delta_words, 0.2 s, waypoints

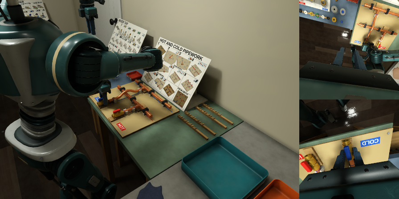R -242 643 892, 0 100 0, -58 0 82, 26. L -296 320 1059, 0 100 0, 57 0 -82, 30. Base. Camera 683, 0 58 82, 100 -1 0

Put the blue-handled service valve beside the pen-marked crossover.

R right 2 down 2 close 26 L tipaway 0 B500500500
